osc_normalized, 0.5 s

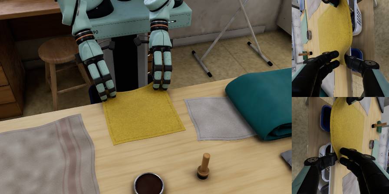R 564 -190 24, 67 20 -71, 73 0 69, 0, tips 0 -12 177, 15 8 176, -15 8 176. L 567 -16 27, 68 -19 -70, -72 0 -70, 6, tips 0 16 176, 15 -13 177, -15 -13 177. Camera 1260 -251 630, -72 19 -67, 27 96 0

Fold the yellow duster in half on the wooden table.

[0.001, 0.003, 0.000, 0.000, 0.000, 0.000, 1.00, 0.000, 0.043, -0.044, 0.000, 0.000, 0.000, 0.000, 0.000, 0.000, 0.001, 0.001, 0.000, 0.000, 0.000, 0.000, 0.90, 0.000, 0.000, 0.000, 0.000, 0.000, 0.006, 0.000, 0.000, 0.006]
